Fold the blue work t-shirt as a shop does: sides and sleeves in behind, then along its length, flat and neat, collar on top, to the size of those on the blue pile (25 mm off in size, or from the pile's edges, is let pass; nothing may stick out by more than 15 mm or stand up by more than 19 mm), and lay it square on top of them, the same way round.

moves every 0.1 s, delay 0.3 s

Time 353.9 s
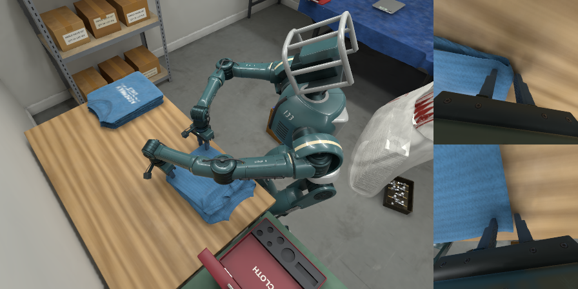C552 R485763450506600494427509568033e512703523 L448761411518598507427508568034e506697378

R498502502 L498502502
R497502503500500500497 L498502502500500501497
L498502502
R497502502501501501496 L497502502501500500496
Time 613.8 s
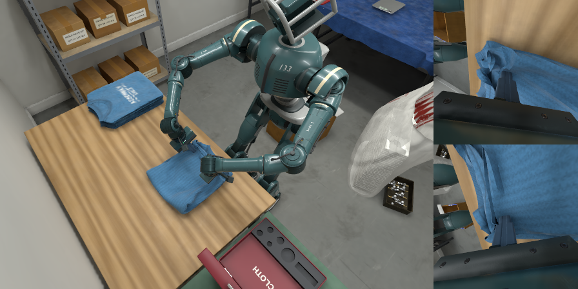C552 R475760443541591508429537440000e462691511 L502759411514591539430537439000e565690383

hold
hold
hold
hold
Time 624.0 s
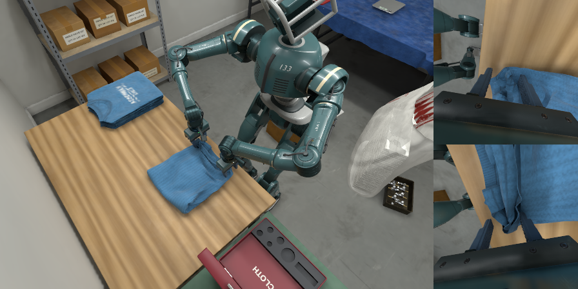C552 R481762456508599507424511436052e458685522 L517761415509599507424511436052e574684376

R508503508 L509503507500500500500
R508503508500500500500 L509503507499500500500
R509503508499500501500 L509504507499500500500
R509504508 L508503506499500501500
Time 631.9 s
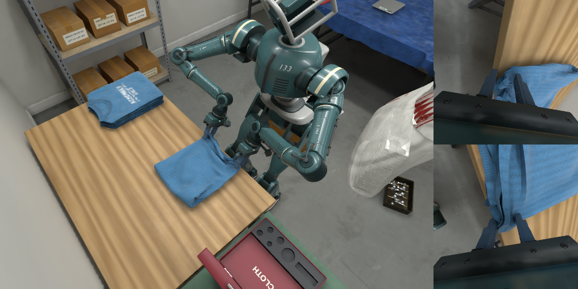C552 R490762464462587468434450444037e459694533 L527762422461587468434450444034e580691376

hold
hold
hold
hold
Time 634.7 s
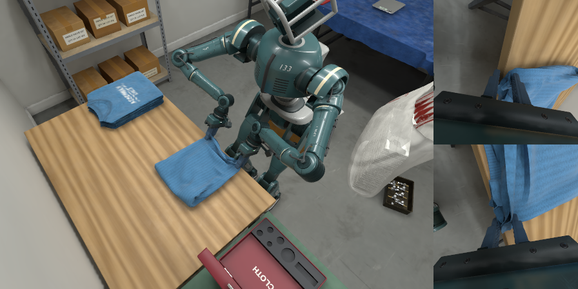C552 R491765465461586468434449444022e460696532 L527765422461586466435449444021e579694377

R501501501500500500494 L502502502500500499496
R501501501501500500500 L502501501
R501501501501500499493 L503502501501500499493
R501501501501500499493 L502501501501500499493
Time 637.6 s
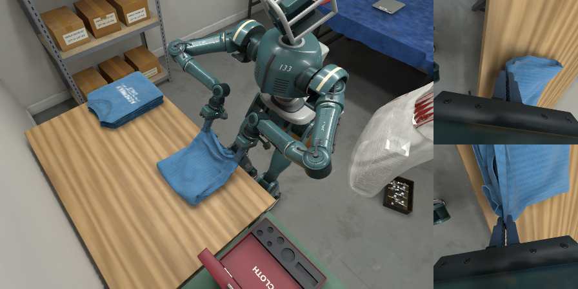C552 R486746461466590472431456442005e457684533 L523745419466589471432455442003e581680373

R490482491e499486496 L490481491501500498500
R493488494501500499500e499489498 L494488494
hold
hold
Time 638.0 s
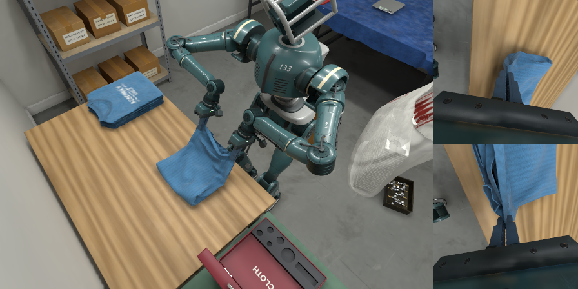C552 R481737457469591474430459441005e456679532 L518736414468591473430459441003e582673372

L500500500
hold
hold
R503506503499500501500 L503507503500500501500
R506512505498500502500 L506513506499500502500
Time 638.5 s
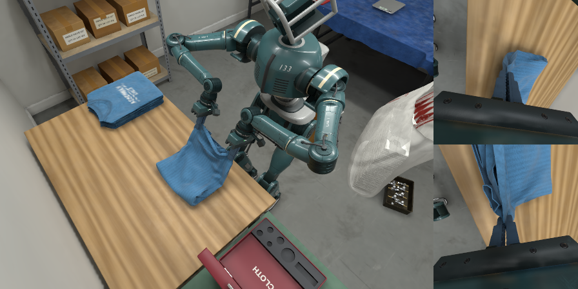C552 R480734455469592475430460441005e456676532 L516733413469592474430460441003e582672372

R508515506498500502500 L507515507498500502500
R507515506498500501500 L507515506499500502500
R507515506498500501500 L506515506499500502500
R507514506498500502500 L507515506498500502500
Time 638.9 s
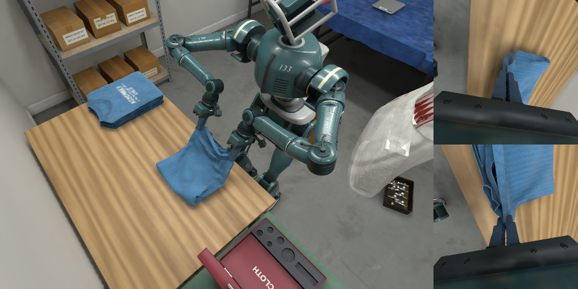C552 R481737456468591473431458441005e456678532 L518736414468591473431458441003e582673372

R507515506498500502500 L506516506
R506516505498500502500 L506517506499500502500
R505517505 L506517505498500502500
R505517505499500502500 L506517505498500502500
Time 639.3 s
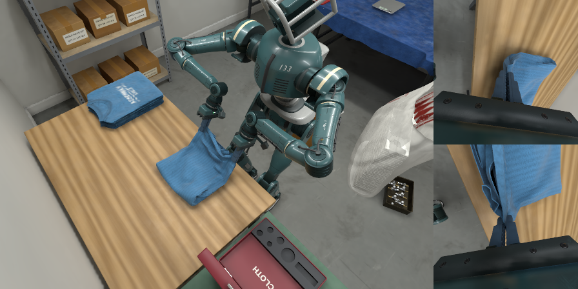C552 R484744459465589471432455442005e456682533 L521743417465589471432454443003e581678373

R506517505498500502500 L506517505499500502500
R506517504498500502500 L506517505499500501500
R505515504 L505516504499500501500
R503514503 L503515503e497507503
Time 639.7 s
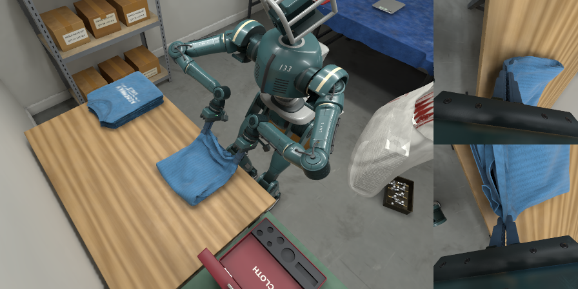C552 R487751461463587469433452443005e457687533 L523750419463587469433451444003e581684374

R503514503 L503514503
R502513502 L503513503
R502512502 L503512502
R501509501500500500510 L501509501500500500511
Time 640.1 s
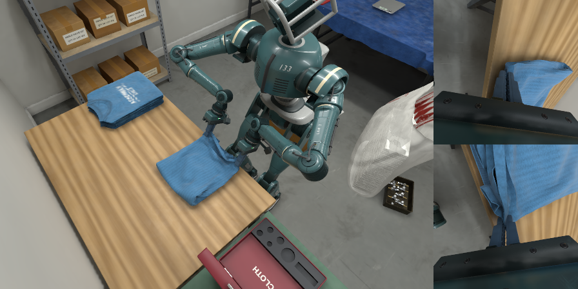C552 R489758463462587468434450444005e458692533 L525757421462587468434450444003e580688375

R501504501500500500509 L501504501
R501500501500500500512 L502500501500500500516
R502498501 L502498501
R502498501500500500518 L502498501500500500511
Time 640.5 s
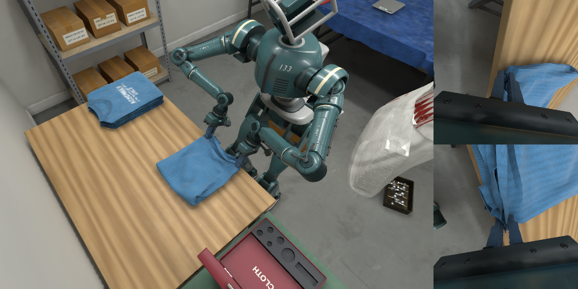C552 R490762464462587468434450444014e459695533 L526762422462587468434450444012e580691376

R502498501 L502498502
R502499502 L502499502
hold
hold
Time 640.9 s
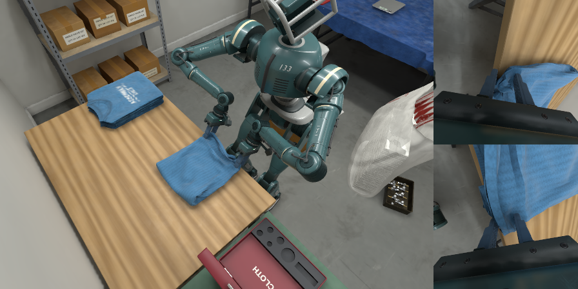C552 R491762464462587468434450444034e459695533 L527761422462587468434450444034e580691376

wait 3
R501503501500500499497 L500504500
R502506501500501499495 L500508500
R502507501e500501497 L500508500
R502505501500500500497 L500505500500500500496
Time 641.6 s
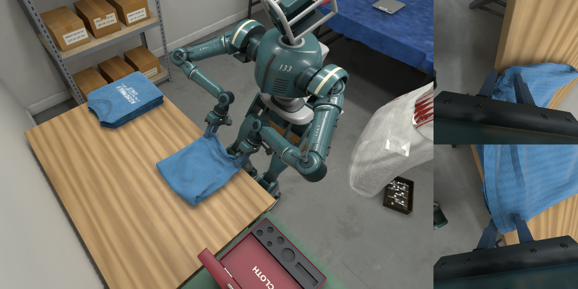C552 R491762465462587468434450444034e459695533 L527761422462587468434450444034e580691376

R501502501
R501500501 L501500501500500500497
R501500502 L502499502
R502500502500500500496 L502499502500500500497
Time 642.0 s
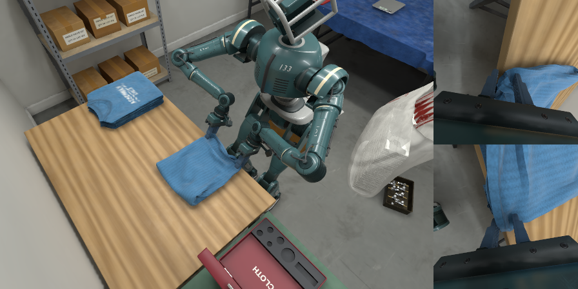C552 R492764465462587468433450444026e460696533 L527764423462587468434450444030e580693376

L501499501
R501499501500500500497 L501499501500500500496
R501499501 L501499501
R501499501500500500496 L501499501500500500496
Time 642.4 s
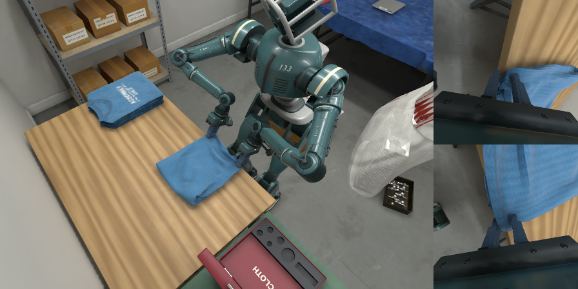C552 R492764466462587468433450444022e460696533 L528763423462587468434450444024e580693376

L501499501
R500499501500500500497 L502499501500500500497
R501499501 L502499501
R501499501500500500494 L502499501500500500493
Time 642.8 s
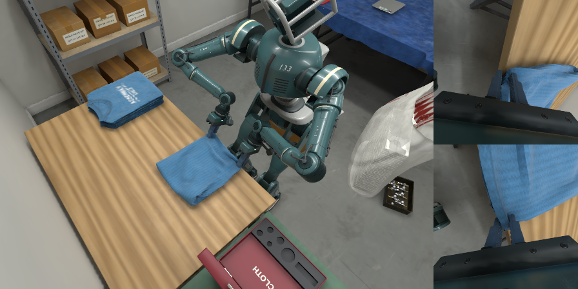C552 R493763466462587468433450444015e460696533 L529763423462587468434450444016e580693376

R501499500500500500494 L501499501500500500493
L501499501
R501499501 L501499501
L501499501
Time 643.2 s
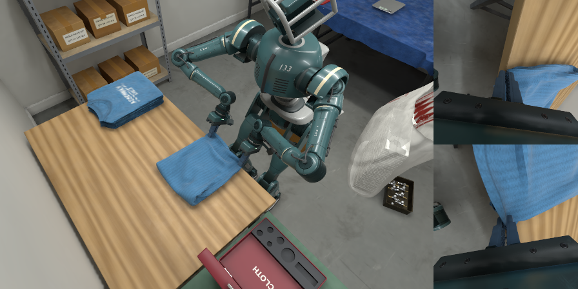C552 R493763466462587468434450444006e460696533 L529762424461587468434450444004e580693376

hold
hold
hold
hold
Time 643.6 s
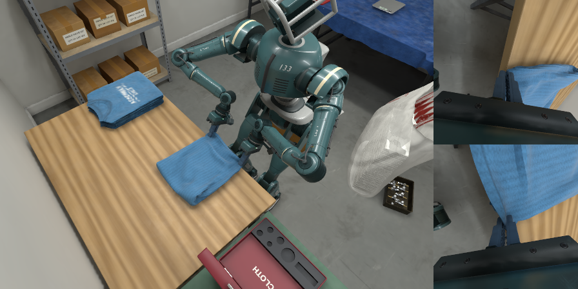C552 R493762467462587468433450444005e460696533 L530762424462587468434450444004e580693376

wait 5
R500495500 L500495500
R500490500 L500490500
R500488500 L499488500
R499488500 L499488499500500499500
R497486498501499500500 L497486497
R496484496501499499500 L496484496501500498500
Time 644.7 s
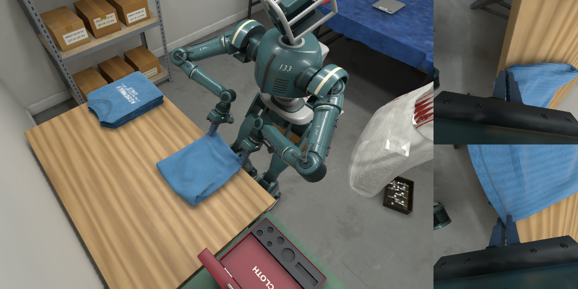C552 R493760467462587468433450444005e459695533 L530759424461587468434450444004e580692376

R495483495501500498500 L494482495501500498500
R495485495502500498500 L495483495501500498500
R497491497 L497490497501500499500
L499497499
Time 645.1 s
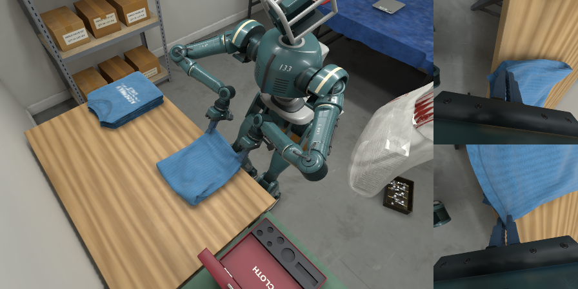C552 R492753466463587468433452443005e458691533 L528753423463588469433452444004e580688375

hold
hold
R500500500
hold
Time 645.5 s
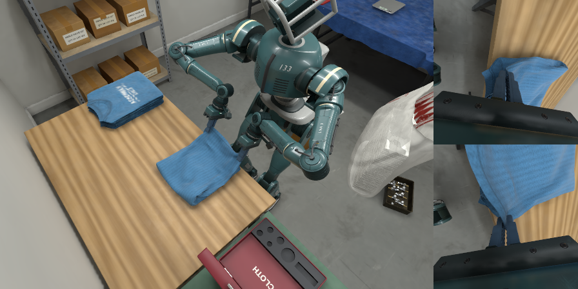C552 R491750464465588470433453443005e457688533 L527749422464588470432453443004e580685374

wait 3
R494488496 L494488495e499487498
R489477491 L489477490
R487472489 L487472488
R487473489 L488473489
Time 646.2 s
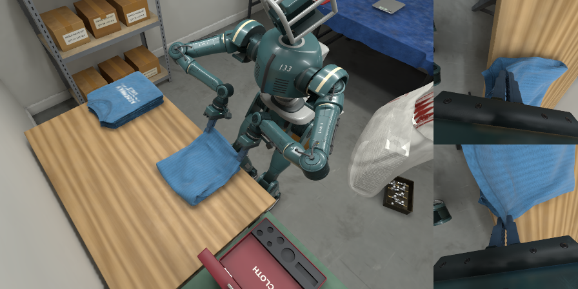C552 R491750464465589470433453442005e457688533 L527749422465589470432453443004e580685374

R486473489 L488472488501500499500
R487473490 L487472488
R487472490501501500500e498481498 L487472488
R486472489e498481498 L487473488
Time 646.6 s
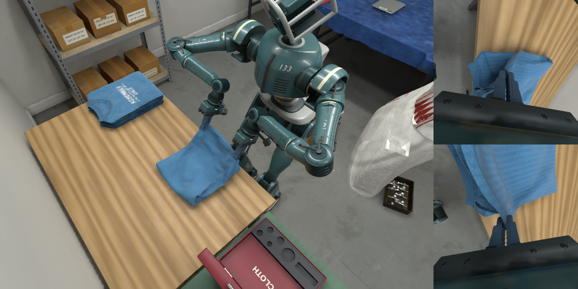C552 R485738460465588470433453443005e456681534 L521737417465589470432454443004e581677373

R484474486e499483497 L485474486
R483476484 L482475484
R482476483 L481476484
R481475484 L481476484
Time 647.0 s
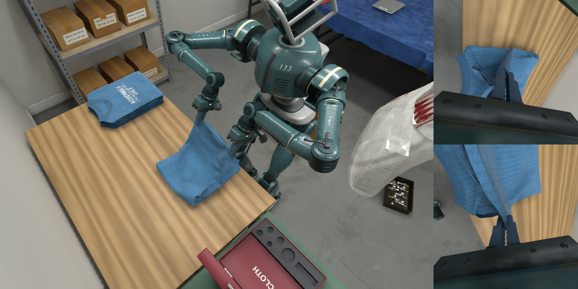C552 R479726455465589471432454443005e456674533 L515725412465589470432454443004e583669372

R481476484 L481476484
R481476483 L481476483
R481476483 L481476483
R481475484 L481476484
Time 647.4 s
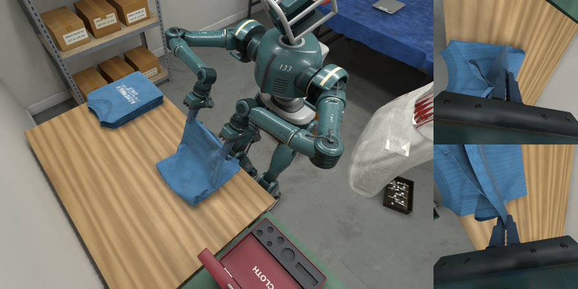C552 R470715448465589471432454443005e455668531 L507715405465589470432454443004e582664372

R481476484 L481476484
R481476483 L481476483
R478479480499500500500 L479479481
R476482478499500501500 L476482479499500501500
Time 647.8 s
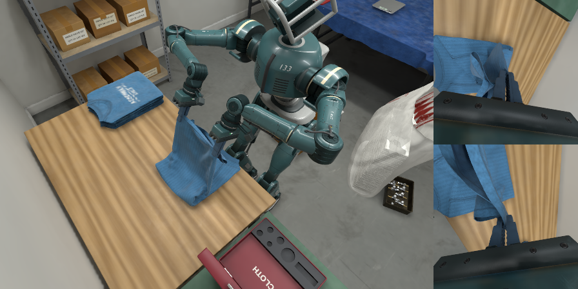C552 R462705441465589471432454443005e456664528 L498704398465589470432454443004e580660373

R474483478498499502500 L474484478499500502500
R474483478 L474484477499500502500
R474483477498500501500 L474484478499500502500
R475483477 L474484478
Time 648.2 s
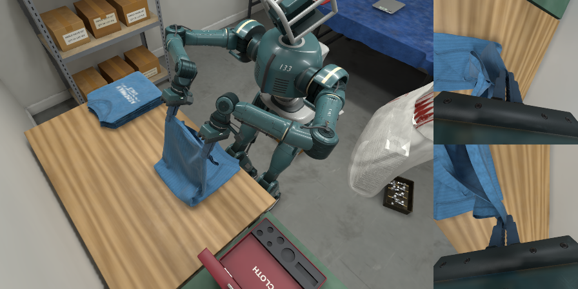C552 R452696432464588470432453443005e457660522 L488696389465588470432453443004e576656376

R475483477499500502500 L475484477498500502500
R475484477498500502500 L475485478
R476492478498500502500 L476492479498500502500
R476500480498500503500 L477500480498500502500
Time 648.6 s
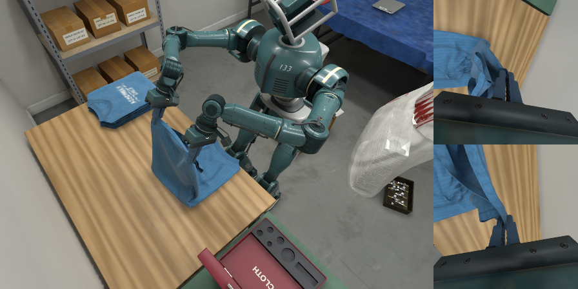C552 R440689422463587469433452444005e459658515 L477689379463587469433451444004e570655379

R477504480497500503500 L477505481498500503500
R477504480497500503500 L477505481497500503500
R478504480497500503500 L478504481497500503500
R479503482498500503500 L480504482
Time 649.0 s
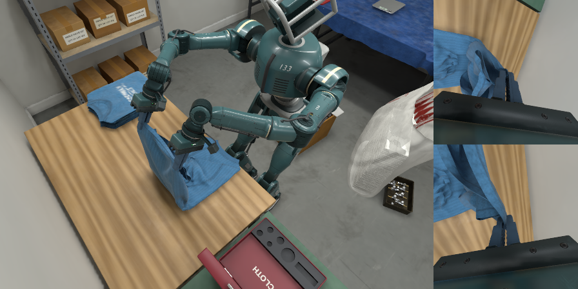C552 R430687413460585467435448445005e462656505 L466686370460586467435448445004e562654384

R487502489 L487503489499500502500
R496501496
hold
hold
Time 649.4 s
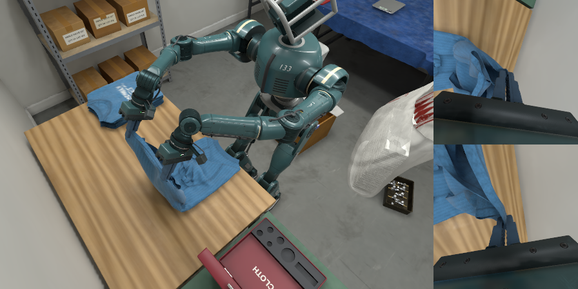C552 R421688406457583464437444446005e466657497 L457688363458583464436445446004e554656390

L500500499
hold
R500500500
hold
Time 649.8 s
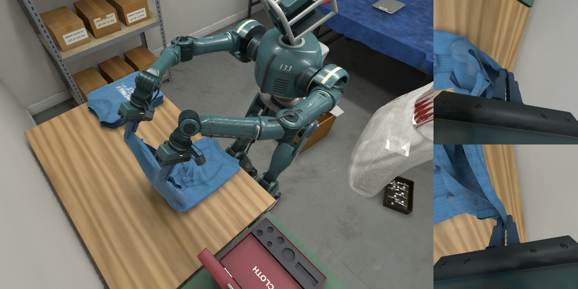C552 R420688405457583464437444446005e466658496 L457688362457583464437444447004e554656391

hold
hold
hold
hold
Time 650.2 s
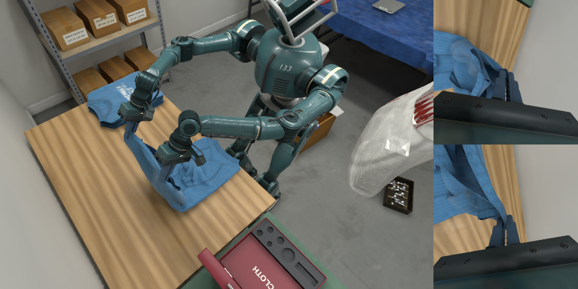C552 R420688405457583464437444447005e466658496 L457688362457583464437444447004e554656391

hold
hold
hold
hold
